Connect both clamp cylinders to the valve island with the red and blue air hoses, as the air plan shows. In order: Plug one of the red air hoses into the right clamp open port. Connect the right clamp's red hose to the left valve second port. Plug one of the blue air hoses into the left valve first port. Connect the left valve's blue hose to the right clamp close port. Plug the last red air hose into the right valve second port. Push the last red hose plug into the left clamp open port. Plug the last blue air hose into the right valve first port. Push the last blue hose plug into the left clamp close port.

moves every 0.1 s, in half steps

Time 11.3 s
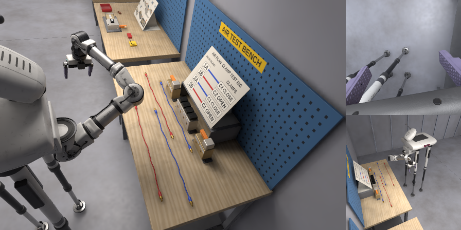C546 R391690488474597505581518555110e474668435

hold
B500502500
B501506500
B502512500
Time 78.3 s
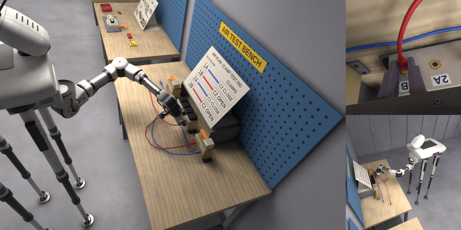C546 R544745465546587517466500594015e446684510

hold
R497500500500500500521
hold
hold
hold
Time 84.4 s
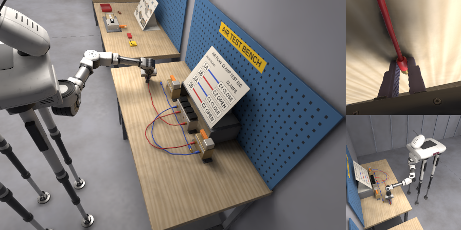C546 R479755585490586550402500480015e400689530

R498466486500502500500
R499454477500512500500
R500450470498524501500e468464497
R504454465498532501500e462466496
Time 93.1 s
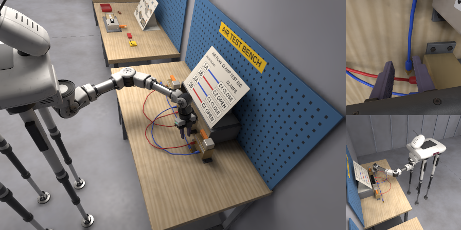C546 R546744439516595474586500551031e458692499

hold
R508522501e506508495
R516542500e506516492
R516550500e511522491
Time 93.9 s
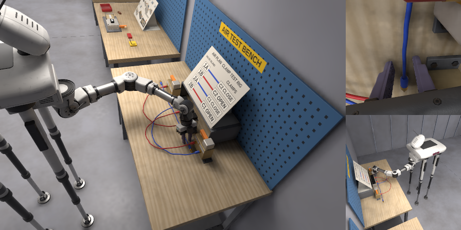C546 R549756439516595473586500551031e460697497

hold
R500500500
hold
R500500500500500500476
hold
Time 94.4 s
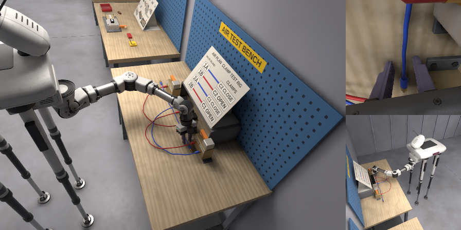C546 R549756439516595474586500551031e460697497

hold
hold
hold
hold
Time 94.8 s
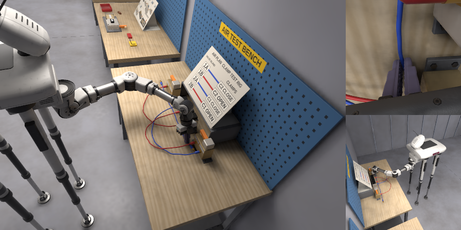C546 R549756439516595474586500551006e460697497

hold
R500500500500500500497
hold
hold
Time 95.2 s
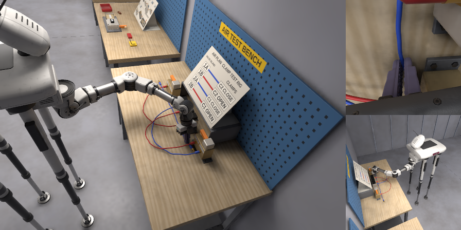C546 R549756439516595474586500551005e460697497

R500500500498500501507
hold
R500500500500500500500
hold
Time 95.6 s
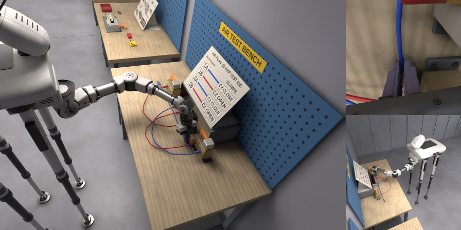C546 R549756439515595473586500551006e460698496

hold
hold
hold
hold
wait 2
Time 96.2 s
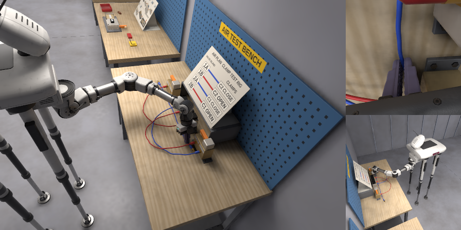C546 R549756439516595473586500551006e460698496

R488496495
R472494493
R449490494
R429488498e457486545
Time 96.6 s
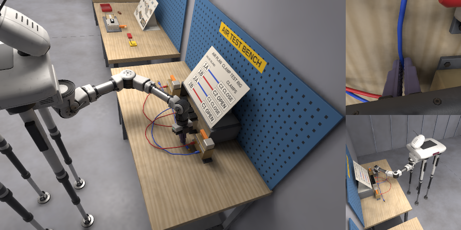C546 R541754438516595473586500551006e457697501

R413488516e440480558
R407492534e426488565
R421498546e430496556
R442504546e443502542
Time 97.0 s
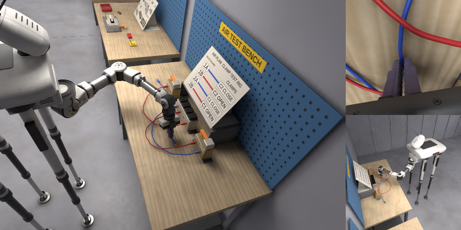C546 R524753446516595473586500551006e443694513

R462506539e458504529
R474506528e469500519
R488502516e481500512
R497500505
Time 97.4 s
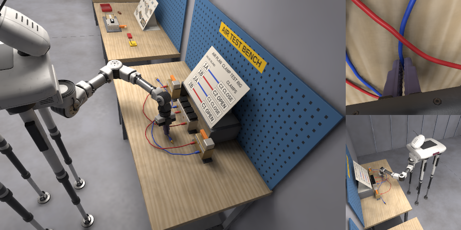C546 R519754451516595473586500551006e436694518

hold
hold
hold
hold
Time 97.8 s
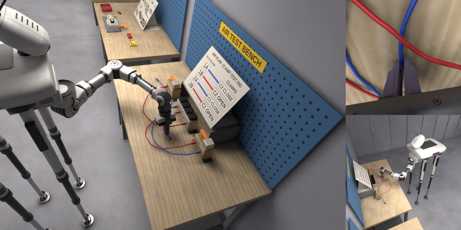C546 R519754451516595473586500551006e436694518

hold
hold
hold
R500500500500500500525
hold
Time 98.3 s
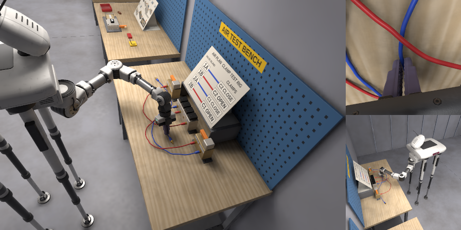C546 R519754451516595473586500551006e436694518

hold
hold
hold
hold
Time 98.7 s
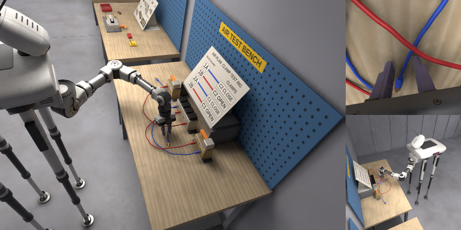C546 R519754451516595473586500551031e436694518

hold
hold
hold
R500478494497504497505
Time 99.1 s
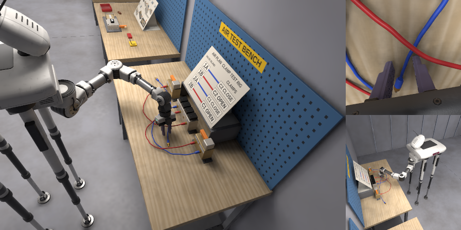C546 R519754451516595473586500551031e436694518

R502456487493510495500
R503450473489518494500
R504458462483526493500
R506472458483528493500e509516495
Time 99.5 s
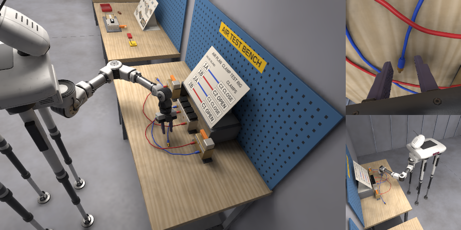C546 R520744445516592464592500539036e436696518

R507484462485524495500
R505496469486518496500
R503508476490512498500
R502508487
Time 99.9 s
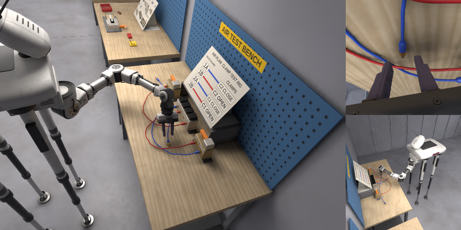C546 R521743439512587453597500526036e439700516

hold
R500500500
hold
R500502500500502500500
R500506497500508500500e502502499
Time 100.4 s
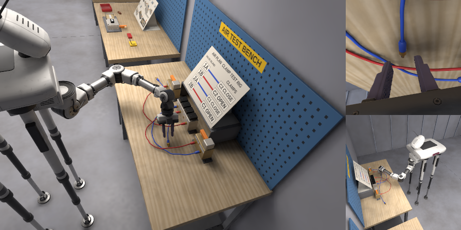C546 R521744438512587453597500525036e439701516

R500512497500516500500e512502492
R502524496500524500500
R502534496500526500500
R503540495500516500500
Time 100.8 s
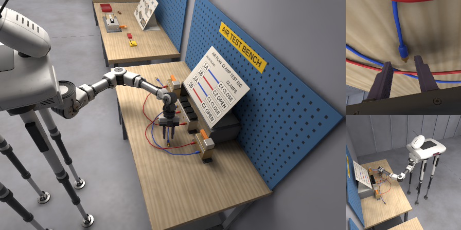C546 R521748437504587451600500509036e442704514

R503544492500506500500
R502534493
R502520496e497506500
R502508499e502494499
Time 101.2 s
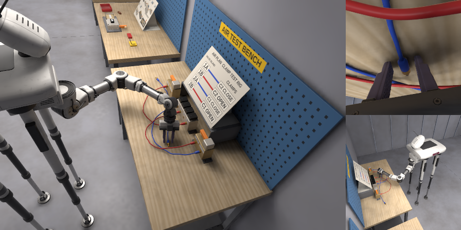C546 R521755436503587451600500507035e443708513

Re502498499
hold
hold
R500502500500500500465
R502500499
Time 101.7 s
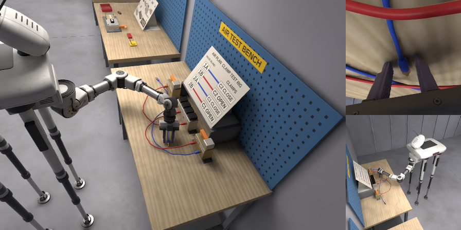C546 R521755436503587451600500507035e443707513

hold
hold
hold
hold
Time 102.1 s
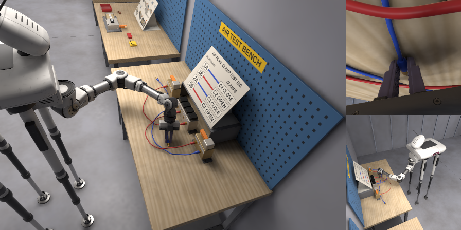C546 R522755436503587451600500507014e444707512

hold
hold
hold
hold
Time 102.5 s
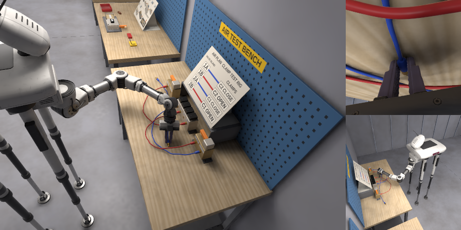C546 R522755436503587451600500507014e444707512

hold
R495484504
R489466509500496500500
R489456515500486500500
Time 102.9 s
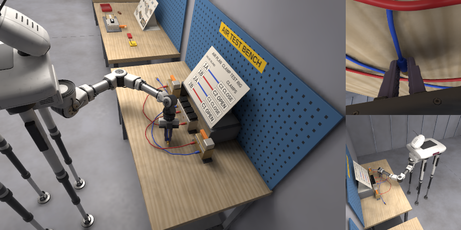C546 R520751437505587451600500509014e442706513

R490458516500476500500e475468520
R493462519500468500500
R493468522500466500500
R496472522500464500500
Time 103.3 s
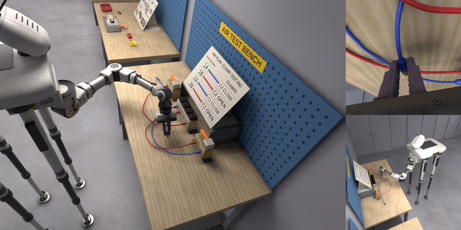C546 R519743441516587454594500533014e436700518

R499478523500464500500
R499482523500464500500e471474515
R497484524500464500500e469470514
R497488524500464500500e471468512
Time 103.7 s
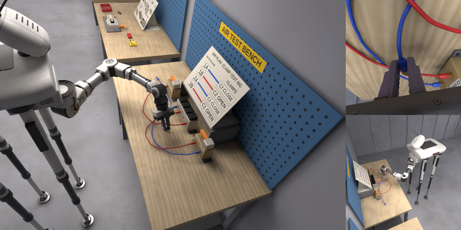C546 R518739446528587460582500557014e429694522

R499490523500466500500
R501492523501466502500
R500494524501464502500
R501494526500464500500
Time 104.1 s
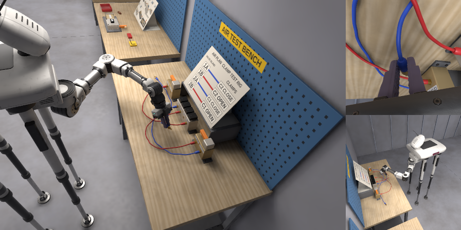C546 R518737452538587469564500577014e425689523

R503496524500464500500
R503498524500464500500e489470499
R503498524500464500500
R501498526501464502500
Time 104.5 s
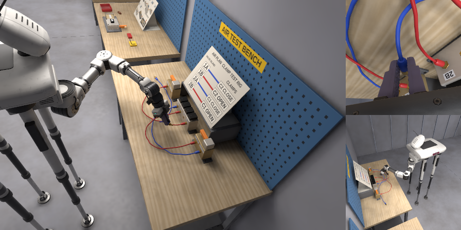C546 R519737457545587480540500592014e422683524

R503500524501464502500
R504502526500464500500
R504504526500464500500
R505506527500464500500e505480493
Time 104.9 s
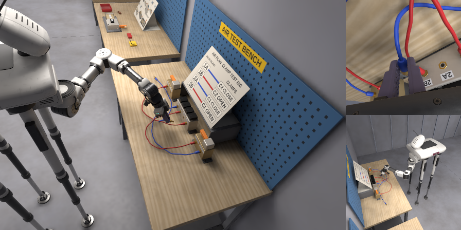C546 R520737462548587493514500599014e421680523

R507506526501464502500e509478492
R508508525501464502500e512484492
R510510526500464500500e516492491
R511512528500464500500e516492491
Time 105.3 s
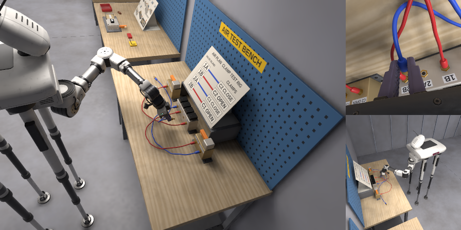C546 R522739468548587506487500599014e424677521

R514512528500466500500
R520516525500472500500
R523518523500478500500
R523516517
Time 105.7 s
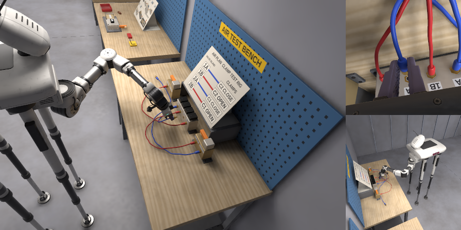C546 R526743473546588515468501595014e429677519

R520514514
R514508507
hold
R500500500
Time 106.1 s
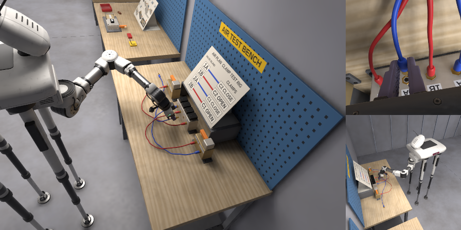C546 R529744475546587515468501595014e430679519

hold
hold
hold
hold
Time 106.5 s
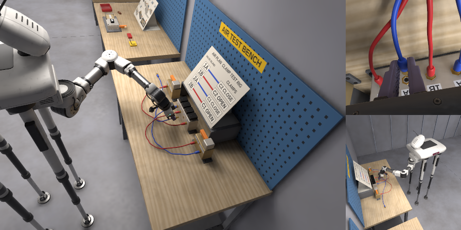C546 R529744475546587515468501595014e430679519

hold
hold
hold
R511502498500498500500
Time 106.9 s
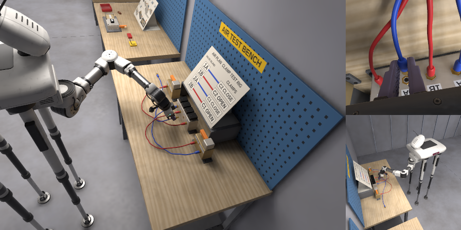C546 R529744475546587515468501595014e430679519

R524502497500496500500
R527502500
R524502503e518498490
R519502507
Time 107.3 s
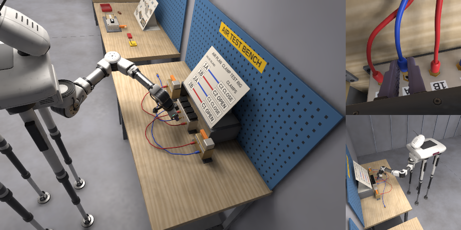C546 R534745475546588516466500594014e434680517

R515500505
R514500504
R512498505
R508498503
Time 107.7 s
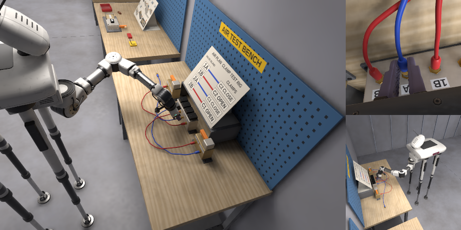C546 R537745476545588516466500594014e436680516

hold
hold
hold
hold
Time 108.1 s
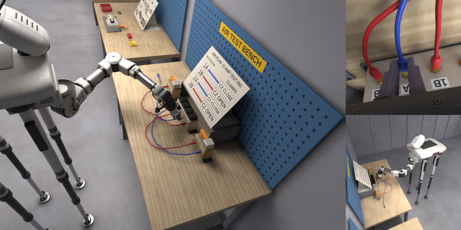C546 R537745476545588516466500594014e436680516

R512500505502500499500
R521500508502500496500
R524500509
R525500510502500496500
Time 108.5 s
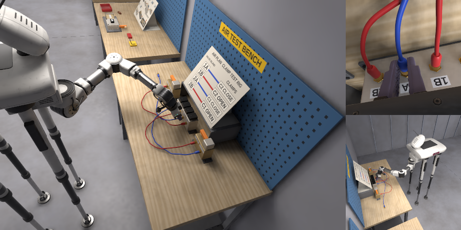C546 R539745477545588516466500594014e437681515

R524500509
R517500507
hold
hold
